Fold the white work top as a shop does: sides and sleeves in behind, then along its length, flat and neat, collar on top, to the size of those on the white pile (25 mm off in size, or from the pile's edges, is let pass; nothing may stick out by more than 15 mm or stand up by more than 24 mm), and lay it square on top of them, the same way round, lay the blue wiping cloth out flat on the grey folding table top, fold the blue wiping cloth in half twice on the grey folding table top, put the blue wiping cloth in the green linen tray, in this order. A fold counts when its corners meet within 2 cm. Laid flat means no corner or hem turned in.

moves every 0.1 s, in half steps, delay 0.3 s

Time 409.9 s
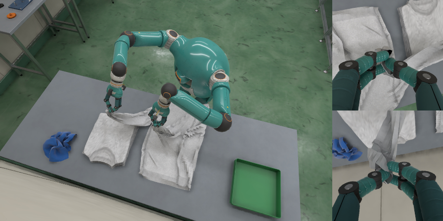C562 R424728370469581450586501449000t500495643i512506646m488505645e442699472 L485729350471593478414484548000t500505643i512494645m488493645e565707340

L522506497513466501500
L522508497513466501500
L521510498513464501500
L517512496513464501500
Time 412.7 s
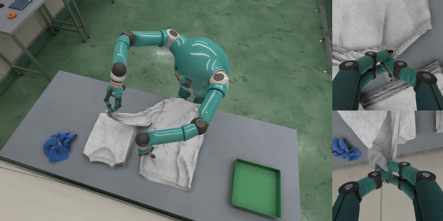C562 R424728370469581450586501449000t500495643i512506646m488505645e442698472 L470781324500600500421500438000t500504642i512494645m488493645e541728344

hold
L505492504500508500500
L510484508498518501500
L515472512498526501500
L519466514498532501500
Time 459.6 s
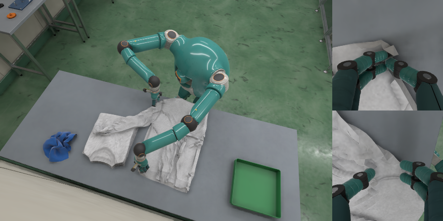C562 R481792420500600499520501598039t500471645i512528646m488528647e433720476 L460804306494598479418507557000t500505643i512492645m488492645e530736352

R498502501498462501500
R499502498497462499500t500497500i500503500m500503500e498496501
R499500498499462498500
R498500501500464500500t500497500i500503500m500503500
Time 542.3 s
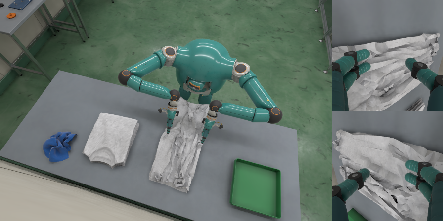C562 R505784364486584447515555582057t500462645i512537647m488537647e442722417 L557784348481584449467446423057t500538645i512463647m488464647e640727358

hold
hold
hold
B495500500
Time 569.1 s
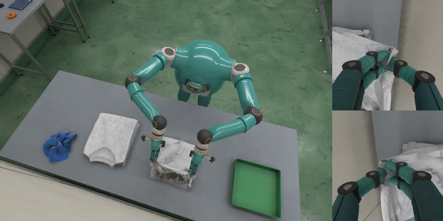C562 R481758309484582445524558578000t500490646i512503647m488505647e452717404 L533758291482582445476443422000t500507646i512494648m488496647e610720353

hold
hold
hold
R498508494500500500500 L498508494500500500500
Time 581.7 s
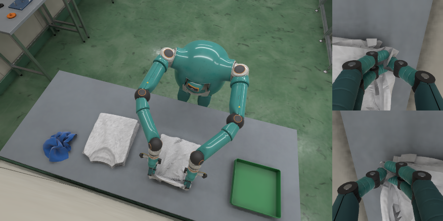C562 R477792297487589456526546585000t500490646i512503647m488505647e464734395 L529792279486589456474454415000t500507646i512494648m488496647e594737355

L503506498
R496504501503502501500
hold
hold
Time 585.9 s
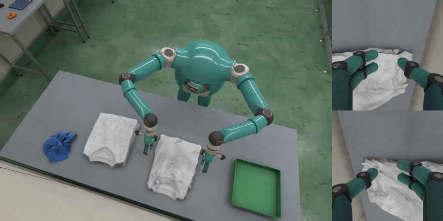C562 R472771327488591461527541587030t500476646i512523646m488523646e441720414 L553770302487591460474459413030t500524645i512477646m488477646e629722354

R490494589514500495500t500496500i500504500m500504500e470482556 L565494567514500495500t500504500i500496500
R489496592514500495500t500492500i500508500m500508500 L566496566514500495500t500508500i500492500m500492500
R489494592514500495500t500497500i500504500m500504500 L566496566514500495500t500504500i500496500m500496500
R489494592514500495500t500491500i500509500m500509500 L565494565514500495500t500509500i500491500m500491500
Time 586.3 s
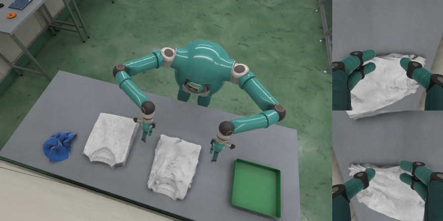C562 R470768347490594468527533590040t500471646i512528647m488528646e433717427 L567767317490594468473466410041t500530645i512472647m488472646e644719359

R492496588514500495500t500496500i500504500m500504500 L562496564514500495500t500504500i500496500m500496500
R492496570512500497500t500492500i500508500m500508500 L550496553512500497500t500507500i500492500m500492500
R494496548511500498500 L537498538509500496500
R497498524 L520498518
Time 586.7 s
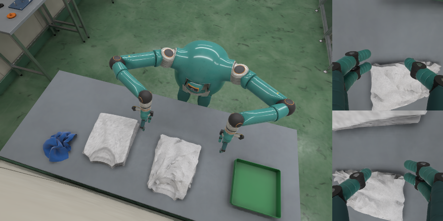C562 R467767367493597477528524593054t500464646i512535647m488535646e427714440 L581766331492597476472475407055t500537645i512465647m488465647e657717367

R498500508 L506500506
hold
hold
hold
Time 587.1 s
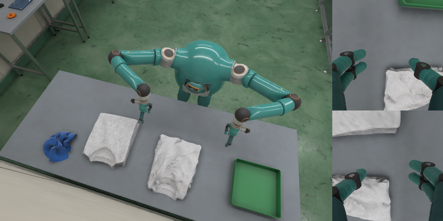C562 R466766378494598483529518594069t500457646i512542647m488542646e425712448 L590766340494598482472481406068t500543645i512458647m488458647e664715372

hold
B501498500
B504492500
B507487500
B508486500
B505491500
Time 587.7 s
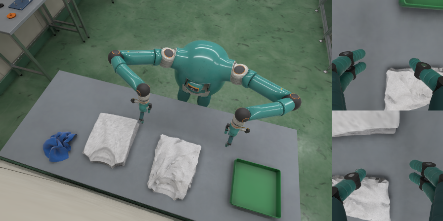C562 R466766378494598484529517594070t500456646i512543647m488543646e424712448 L589766340495598482471482406069t500544645i512457647m488457647e663715372

L503500501
hold
hold
hold
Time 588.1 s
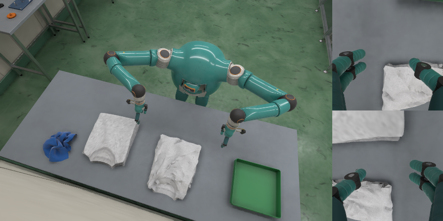C562 R459766377495599484529517594070t500456646i512543647m488543646e419712447 L583766339495598482471482406069t500544645i512457647m488457647e658715371

hold
hold
hold
R503502486499492503500 L491502490499508498500
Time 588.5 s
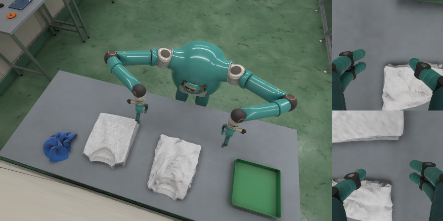C562 R460766377494598484529517594070t500456646i512543647m488543646e419712447 L584766339495598482471482406069t500544645i512457647m488457647e658715371

R504504471499484506500 L478504478495516496500
R509506453497476507500 L468506466492524496500
R510506440495470511500 L462506458491530494500
R512508436493468512500 L459508453490532492500
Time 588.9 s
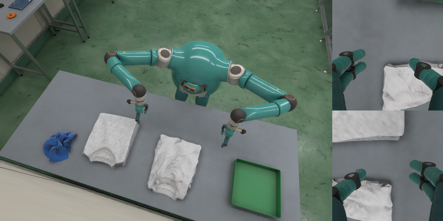C562 R460766376494598483527518595070t500456646i512543647m488543646e419713446 L583766339495598482469481407069t500544645i512457647m488457647e657715371

R513508433493466512500 L456508453488534493500
R513508433495466511500 L456506453488534493500
R512506436496466512500 L456506453488534493500
R512506436495466513500 L456506453490534492500
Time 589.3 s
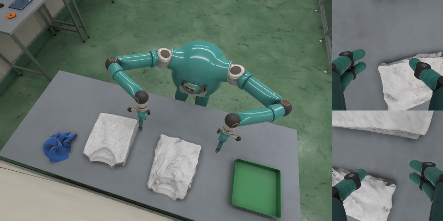C562 R462767364491597479505522598070t500456646i512543647m488543646e422715436 L576767330495597477450478416069t500544645i512457647m488457647e649718364

R511508434493466512500e524504460 L457506454491534494500
R511508434493466512500 L457508454489532495500
R511508434493466512500 L459510453488532493500
R511514434495466511500 L459514453488534493500
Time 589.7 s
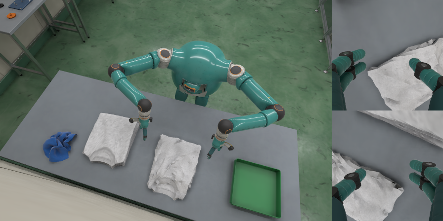C562 R465769350489596473478524595070t500456646i512543647m488543646e427717425 L566769319494596472429476434069t500544645i512457647m488457647e640721359

R511512434495468511500m500499500 L455510451488534493500t500499500
R511514434495468513500t500505500i500496500m500496500 L455516451489532491500t500495500i500504500m500504500
R511520434495468518500t500503500i500497500 L453522452487530487500t500496500i500503500m500503500
R511526434496470519500t500504500i500496500 L453526452486530486500t500496500i500504500m500504500
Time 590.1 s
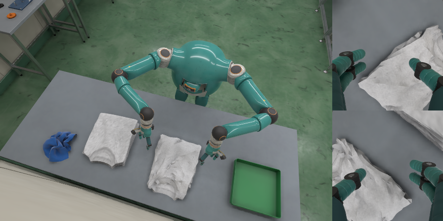C562 R468771336489594467453524585070t500456646i512543647m488543646e433719417 L557771309491594467414475455069t500544645i512457647m488457647e631722355

R512528436495472521500t500511498i500491499m500491499 L455526451486530486500t500489499i500509499m500509499
R512528436495470521500t500501500i500499500m500499500 L455528448484530487500t500499500i500501500m500501500
R511528434496470519500t500507499i500494500m500493500 L454530449484530487500t500493499i500506499m500506499
R511530434497470521500t500501501i500498501m500498501 L453530452486530486500t500500501i500502501m500502501
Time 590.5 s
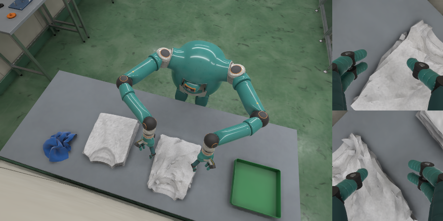C562 R470775321486591462432519571063t500459646i512540647m488540646e440722408 L547775298491592461404481479063t500540645i512460647m488460647e620725352

R511530434496470522500t500506500i500496500m500496500 L454528454486530486500t500495500i500504500m500504500
R511530434495470521500t500502500i500497500m500497500 L456528453486530486500t500499501
R510532436496472519500t500506499i500495499m500495499 L458532451484528487500t500495499i500504499m500504499
R506536438497474517500t500501500i500497500m500497500 L459536453487526487500t500489498i500509499m500509499
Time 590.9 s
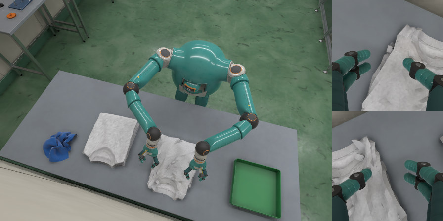C562 R473781307482588456416509553050t500466645i512534647m488533646e450726399 L537781287491588454400491502050t500533645i512466646m488466646e607729351

R504538442497478514500t500507499i500495499m500495499 L463540455488522489500t500498500i500501500m500501500
R499538455497488509500t500499500i500500501m500500501 L474538462t500493498i500506499m500506499
R495534472t500498501 L489536473497504499500t500505501i500498501m500499501
R497522488t500497501 L497520488
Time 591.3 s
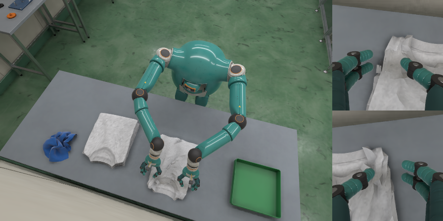C562 R475788293479584450406497534042t500471645i512530646m488529646e463732392 L528788276490584448403503524039t500527645i512471646m488471646e593734353

R499508496
Ri500499500 L500500500i500499500
Lm500499500
Rm500499500
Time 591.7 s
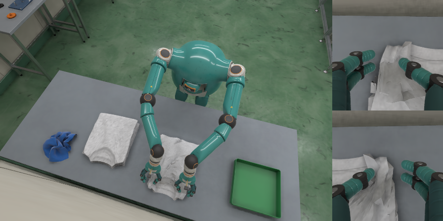C562 R474795286479583448404494529042t500470645i512530647m488529647e473737389 L524795270489583446405506529038t500528645i512472646m488472646e583738355

R499506498 L499506498
R499512498t500501500 L499512498m500501500
R499520496 L499520498t500496500i500503500m500503500
R498524494i500498500m500499500 L502526496t500499500i500502500m500501500
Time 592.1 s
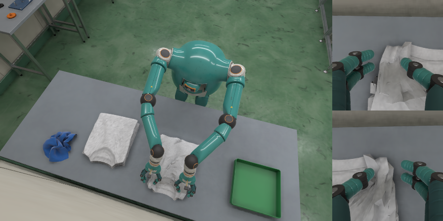C562 R474795286479583448405494529042t500470646i512529647m488529647e473737389 L524795270488583445405506529041t500530645i512471646m488471647e584738355

R498528494t500501500 L501528494t500496499i500504499m500503499
R498526494t500501500m500498500e514516495 L501524494t500501500i500501500m500501500
R499520496 L499520498m500500501
R499516498 L501516497i500499501m500499501
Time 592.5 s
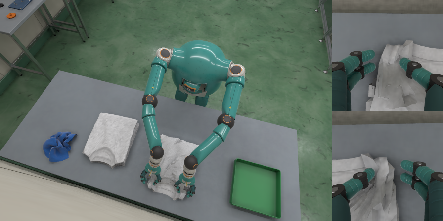C562 R474799285479583448405494529041t500471646i512529647m488529647e476740389 L524799270489583446405506529038t500527645i512473646m488473647e582741356

hold
L500504500
hold
hold
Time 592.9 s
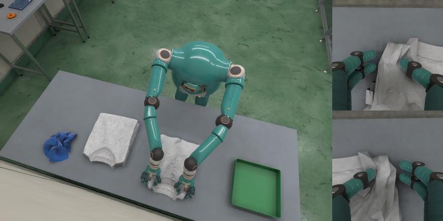C562 R474803284479583448405494529038t500472646i512527647m488527647e478743388 L525803269489583445405506529038t500528645i512473646m488473647e580744356

hold
R502502499t500503500i500497500m500498500 L498502501t500497501i500503500m500503500
R503502498t500505499i500496499m500496499 L496502501t500496499i500504499m500504499
R506502498t500511497i500491498m500491498 Lt500490498i500509498m500509498
Rt500511496i500490497m500489497 L496502501t500489496i500510497m500511497
R503502498t500514495i500488496m500487496 L494500502t500485495i500512496m500514496
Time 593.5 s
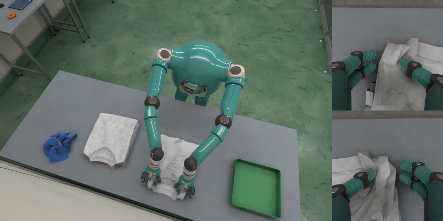C562 R474804284478583448405493529037t500472646i512526647m488527647e479743388 L524803269489583445405506529037t500528645i512474647m488473647e580744357

R503500498t500511496i500490497m500489497 L494500502t500491497i500508498m500509498
R503498498t500503500i500497500m500496500 L496498501t500499501i500502501m500502501
R503498498t500498503m500500502 L496498501t500502502i500500501m500500501
R504498499t500498502i500500501m500500501 Lt500500502i500501501m500501501
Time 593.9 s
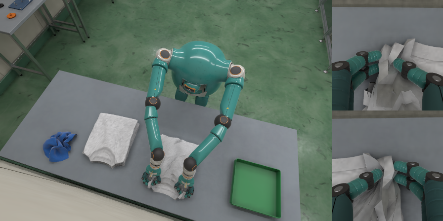C562 R474804284479583448405494529014t500485642i512516644m488516644e480743388 L524804269489583445405506529014t500515642i512484644m488484644e579744357

R504498499t500501501i500498501m500498501 L497500499t500498500i500503500m500503500
R503500498t500503500m500497500 L497500499t500497500i500503500m500504500
Rt500504500i500497500m500496500 L496500501t500496499i500504499m500504499
R503500498t500504499i500496499m500496499 L497500502t500496499i500504499m500504499
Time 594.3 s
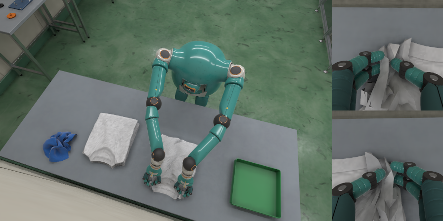C562 R475804284479583448404494529008t500488642i512512644m488513644e481743387 L523804269488583445405506529009t500513643i512487644m488487645e578744357

R504500499t500502500i500497500 L495500503t500495499m500504499
R504500499t500502500i500497500 Li500504500m500505499
Rt500503500m500497500 Lt500495499m500505499
Rt500504499i500497499m500496499 Lt500495498i500504499m500506498
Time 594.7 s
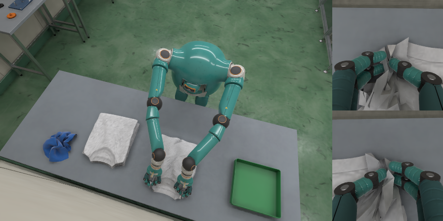C562 R476804283479583448405494529001t500491642i512509644m488510645e482743387 L522804270488583445405506529003t500510642i512491644m488490644e577744358

Rt500505498i500496499m500495499 Lt500493497i500505498m500507498
Rt500504499i500497499 Li500505498
Lt500493497
Ri500497499 Lt500493497i500505499m500508497
R497502499i500496499 Lt500492497
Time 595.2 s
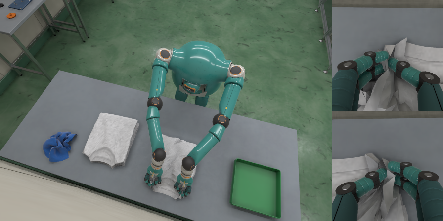C562 R477804283479583448405494529000t500492643i512508645m488509645e483743387 L522803270488583445405506529000t500508643i512494644m488492645e577744358

Li500505498
Rm500495499 Lt500491496i500506498m500509497
Rt500505498 Lt500490495m500510496
Rt500506497i500495498m500494498 Li500507497
Rt500508496i500493497m500493497 Lt500489495m500510496
R500498500t500511495i500491496m500491496 L500498500i500507497m500511496
R501494502t500512494i500490496m500489496 L501492502t500491497i500505498m500509497
R502488503t500511495i500492496m500490496 L502488503t500496498i500502499m500505498
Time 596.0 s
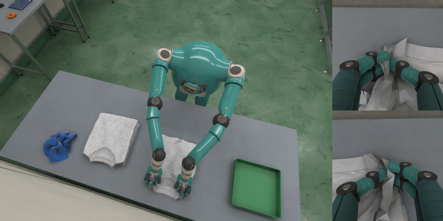C562 R476804283479583448405494529000t500492644i512508645m488508646e483743387 L522803270488583445405506529000t500508643i512495645m488492645e577744358

R501486504t500505498i500496499m500495498 L502486503t500495498i500503499m500506498
R501486504 L502486503
R501486504 L501486504t500494498i500504499
R501490504 L502490503m500507497
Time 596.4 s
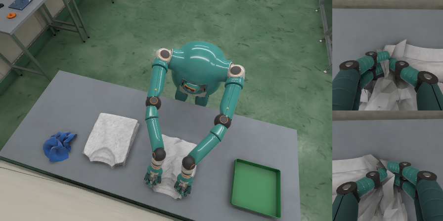C562 R477802284479583448405494529000t500492644i512507645m488508646e480742387 L522802270488583445405506529000t500508644i512495645m488492646e579743357

R501496502 Lt500493497i500505498
Lt500492497m500508497
R500500500 L500500500
Lt500492496i500506497m500509496
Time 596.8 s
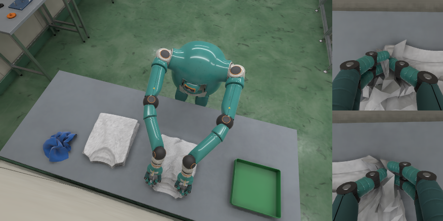C562 R477799285479583448405494529000t500491644i512507646m488508646e477740388 L522799271488583445405506529000t500507644i512495645m488492646e581741356

Lt500491496m500510496
Li500507497
R500498500 L500498500t500490495
R501488504 L501490502m500511496
R501476509 L502476503i500508497m500511495
R502460513 L507460507t500489495
R504448517 L508448512i500508496m500511495
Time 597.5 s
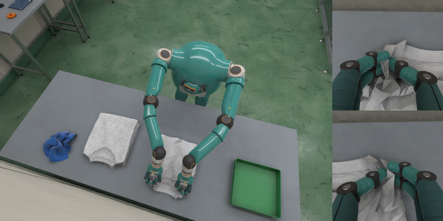C562 R477799285479583448405494529000t500491644i512507646m488508646e477740388 L522799271488583445405506529000t500507644i512495645m488492646e581741356

R503442519502500499500 L510442515t500488494i500509496m500512495
R503444522502500496500 L510442518504500502500
R506444523504500495500 L510444522506500501500t500487494
R507444524504500495500 L511446524506500501500m500513494
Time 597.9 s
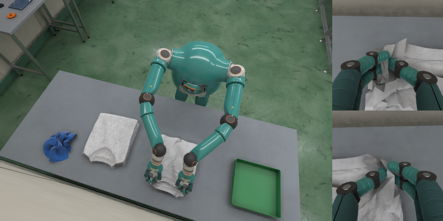C562 R477791287479582448405494529000t500491644i512507646m488508646e470734389 L523791273488583445405506529000t500507644i512495645m488493647e586736354

R508444526504500495500 L511446527506500501500t500486493i500509495
R506448530 L512446525506500501500i500510495
R507448532505500497500 L512448528506500501500
R508450533505500497500 L513450530506498501500t500485492m500514493
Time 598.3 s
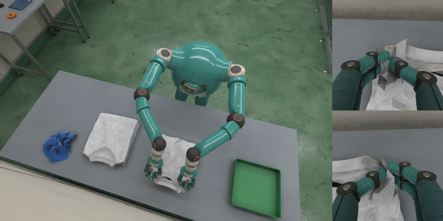C562 R478779292481584449404496529000t500491644i512507646m488508646e464727392 L525779277488584447404504529000t500507644i512496645m488493647e593729352

R511450534504500495500 L514450532507500500500i500510495
R509452535504500495500 L514450532507500500500i500511495m500515493
R511450534505500497500 L514450532506500501500e524464503
R510454532505500497500 L514452532506500501500t500484492
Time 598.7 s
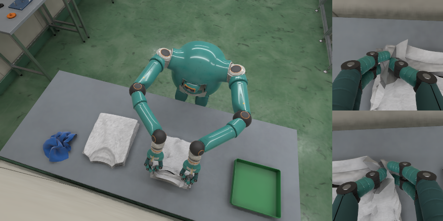C562 R480768299483586451404498529000t500491644i512507646m488508646e459720395 L528768284487586450404502529000t500507644i512496645m488493647e599723352

R509460528 L513460527
R505470521503500498500 L509470520503500501500
R502484511 L503486512t500484491
Li500511495
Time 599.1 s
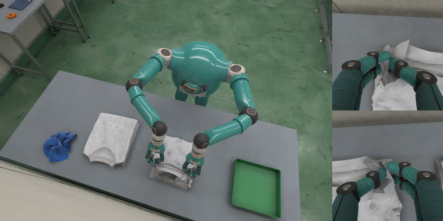C562 R482758306486587454404500529000t500491644i512507646m488508646e455714398 L531757291486588454404501529000t500507644i512497645m488493647e604716352

L500500500502500499500
hold
Lm500516493
hold
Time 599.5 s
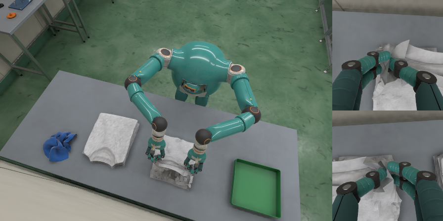C562 R483754309487588455404500529000t500491644i512507646m488508646e454712400 L532753294486588455404500529000t500507644i512497645m488493647e606714353

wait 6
R504490509 L503490508
R506478520 L507478517
R510462529 L512462528
R513456537 L515456536
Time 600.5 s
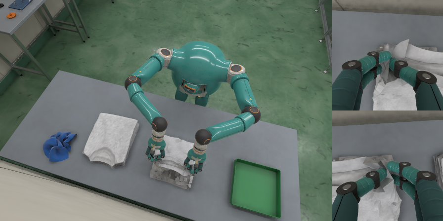C562 R483754309486588455404500529000t500491644i512507646m488508646e454712399 L532753294487589455404500529000t500507644i512497645m488493647e606714353

R515452540 L515450540
R514452542 L514450542
R514452542 L514452542
R514454542 L515456543
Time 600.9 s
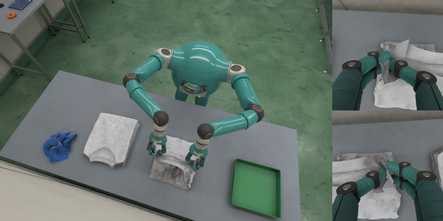C562 R485747315487588455404500529000t500491644i512507646m488508646e452708402 L534746299486588455404500529000t500507644i512497645m488493647e609710354

R516458545 L517460544
R515462548 L519462545500500500500
R516466552500500500500 L518466548
R517470554498500501500 L517470551498500501500
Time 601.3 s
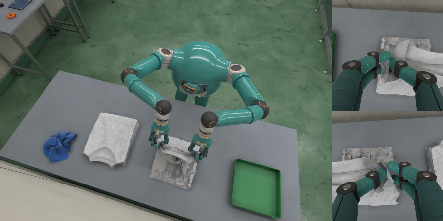C562 R488737324487588455404500529000t500491644i512507646m488508646e449703406 L537736308486588455404500529000t500507644i512497645m488493647e614705356

R518474555498500501500 L520474554
R520474554 L521476556
R518476555500500500500 L519476557500500500500
R518476555498500501500 L521476556497500499500
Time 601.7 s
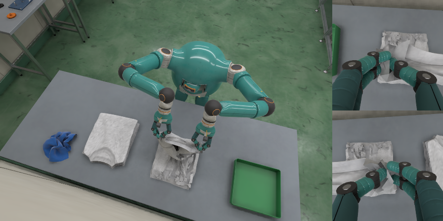C562 R491729335486588454404500529000t500491644i512507646m488508646e447698410 L541729319486588454404500529000t500507644i512497645m488493647e619701358

R518480555e493478522 L521480556
R519486557500500500500 L522484558
R518492558t500507497i500495498m500494498 L520492559500500500500
R520500559t500506498i500496498m500495498 L520500559
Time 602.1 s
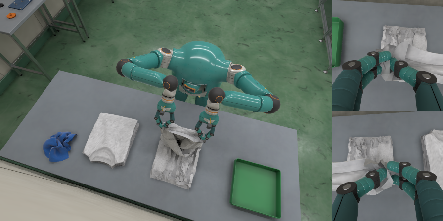C562 R495724347486587452404500529000t500491644i512507646m488508646e445695415 L545724331486587453404500529000t500507644i512497645m488493647e624698360

R520502559 L519504560
R519506560 L519506560
R519510560t500507497i500495498m500494498 L519510560e515488512
R519514557t500506497m500495498e499488513 L519514557
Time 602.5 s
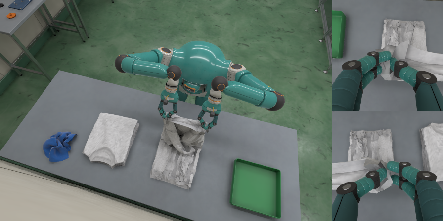C562 R499722359486586452404500529000t500491644i512507646m488507646e443691419 L549722343485586452404500529000t500507644i512497645m488493647e628695363

R519524553 L519524553
R517532547t500507497m500494498 L516530545
R511532534t500506497m500495498 L512532533
R508524523t500508497i500494498m500494498 L508526523
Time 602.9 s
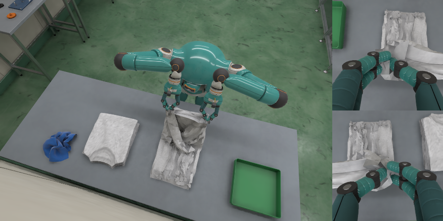C562 R503724372486586452404500529000t500492644i512507646m488507646e442689421 L553724356485586452404500529000t500507644i512497645m488493647e631693365

R503514512t500506497i500495498m500495498 L503516512
hold
R500500500500500500500 L500500500
hold
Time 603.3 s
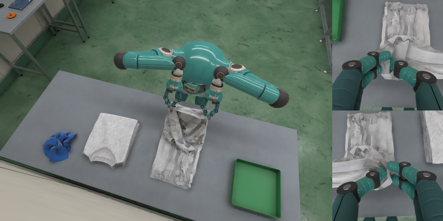C562 R506730380486586452404500529000t500492644i512507646m488507646e442689422 L556730364485586452404500529000t500507644i512497645m488493647e633694365

hold
hold
hold
hold
hold
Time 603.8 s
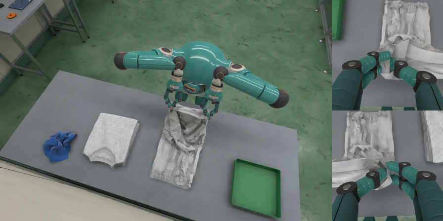C562 R506731380486587452404500529000t500491644i512506645m488507646e442689422 L556731364486587452404500529000t500507644i512497645m488493647e633694365

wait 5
R496498491 L498498489
R492498477 L493496476
R485498464 L489496462
R482496452 L486494454
R480494449 L484494451
R483496449 L484496448
